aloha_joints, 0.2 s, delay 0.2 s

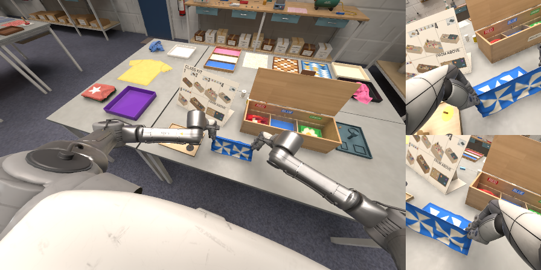R joints 32 43 -60 116 25 -67 78, 563 -105 111, -14 27 -95, 99 4 -14, 0, tips 18 45 135, 28 53 135, 7 54 137, -12 51 132. L joints 33 45 -62 118 23 -69 85, 553 114 111, -12 -28 -95, -99 -4 14, 0, tips 17 -43 135, 18 -53 135, 6 -49 134, -11 -52 132. Torso joints 855. Base. Head 20 54. Camera 124 25 743, 54 20 -82, 34 -94 0
[0.569, 0.783, -1.089, 2.058, 0.394, -1.199, 1.484, 0.00, 0.017, -0.043, 0.135, 0.018, -0.053, 0.135, 0.006, -0.049, 0.134, -0.011, -0.052, 0.132, 0.566, 0.751, -1.046, 2.019, 0.441, -1.167, 1.363, 0.00, 0.018, 0.045, 0.135, 0.028, 0.053, 0.135, 0.007, 0.054, 0.137, -0.012, 0.051, 0.132, 0.855, 0.000, 0.000, 0.000, 0.351, 0.951]

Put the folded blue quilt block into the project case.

[0.646, 0.744, -1.091, 1.923, 0.568, -1.190, 1.408, 0.00, 0.020, -0.070, 0.124, 0.021, -0.039, 0.129, 0.006, -0.045, 0.132, -0.011, -0.052, 0.132, 0.646, 0.709, -1.056, 1.883, 0.599, -1.179, 1.297, 0.00, 0.021, 0.070, 0.124, 0.022, 0.040, 0.130, 0.006, 0.044, 0.132, -0.012, 0.051, 0.132, 0.855, 0.000, 0.000, 0.000, 0.351, 0.951]
